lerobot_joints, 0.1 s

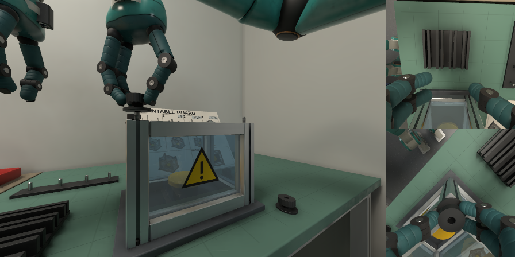R joints 128 45 -68 103 -67 98 -147, 395 -4 224, 1 0 -100, 55 84 0, 23, tips 0 -21 145, 12 18 146, -12 19 146. L joints 135 72 -86 105 -61 95 70, 448 172 237, 0 0 -100, 99 13 0, 43, tips 0 31 145, 12 -30 146, -12 -30 146. Torso joints 420. Base. Head -17 0. Camera 187 -27 175, 96 -30 0, -30 -96 0
{"right_j1.pos": 128.0, "right_j2.pos": 44.9, "right_j3.pos": -68.2, "right_j4.pos": 103.4, "right_j5.pos": -66.8, "right_j6.pos": 98.3, "right_j7.pos": -146.9, "right_grip.pos": 18, "right_thumb_x.pos": 0.0, "right_thumb_y.pos": -21.1, "right_thumb_z.pos": 144.9, "right_index_x.pos": 11.5, "right_index_y.pos": 18.1, "right_index_z.pos": 146.2, "right_middle_x.pos": -11.5, "right_middle_y.pos": 19.2, "right_middle_z.pos": 146.2, "left_j1.pos": 135.2, "left_j2.pos": 71.8, "left_j3.pos": -86.0, "left_j4.pos": 105.2, "left_j5.pos": -61.2, "left_j6.pos": 94.6, "left_j7.pos": 70.2, "left_grip.pos": 34, "left_thumb_x.pos": 0.0, "left_thumb_y.pos": 30.6, "left_thumb_z.pos": 145.3, "left_index_x.pos": 11.5, "left_index_y.pos": -29.9, "left_index_z.pos": 146.1, "left_middle_x.pos": -11.5, "left_middle_y.pos": -29.8, "left_middle_z.pos": 146.3, "t1.pos": 420.0, "forward.pos": 0.0, "left.pos": 0.0, "turn_left.pos": 0.0, "pan.pos": -17.2, "tilt.pos": 0.0}

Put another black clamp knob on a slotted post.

{"right_j1.pos": 128.1, "right_j2.pos": 44.9, "right_j3.pos": -68.1, "right_j4.pos": 103.6, "right_j5.pos": -66.6, "right_j6.pos": 98.3, "right_j7.pos": -146.6, "right_grip.pos": 6, "right_thumb_x.pos": 0.0, "right_thumb_y.pos": -9.6, "right_thumb_z.pos": 140.7, "right_index_x.pos": 11.5, "right_index_y.pos": 9.4, "right_index_z.pos": 143.0, "right_middle_x.pos": -11.5, "right_middle_y.pos": 10.4, "right_middle_z.pos": 143.0, "left_j1.pos": 135.2, "left_j2.pos": 71.8, "left_j3.pos": -86.0, "left_j4.pos": 105.2, "left_j5.pos": -61.2, "left_j6.pos": 94.6, "left_j7.pos": 70.2, "left_grip.pos": 35, "left_thumb_x.pos": 0.0, "left_thumb_y.pos": 31.3, "left_thumb_z.pos": 145.1, "left_index_x.pos": 11.5, "left_index_y.pos": -29.2, "left_index_z.pos": 146.0, "left_middle_x.pos": -11.5, "left_middle_y.pos": -29.1, "left_middle_z.pos": 146.2, "t1.pos": 420.0, "forward.pos": -0.1, "left.pos": 0.0, "turn_left.pos": 0.0, "pan.pos": -17.0, "tilt.pos": 0.0}
